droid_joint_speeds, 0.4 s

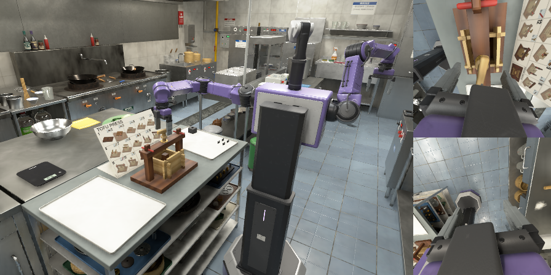R joints 153 -7 -29 77 49 -100 4, 528 -363 458, 0 0 -100, 0 -100 0, 94. L joints 116 84 -122 95 126 -117 24, -266 567 273, 0 0 -100, 27 96 0, 94. Torso joints 837. Base. Camera -1225 -269 805, 78 46 -42, 52 -86 2

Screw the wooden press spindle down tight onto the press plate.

[0.00, 0.00, 0.00, 0.00, 0.00, 0.00, 0.00, 0.00, 0.00, 0.00, 0.00, 0.00, 0.00, 0.00, 0.02, 0.06, 0.000, 0.000, 0.000, 0.000]
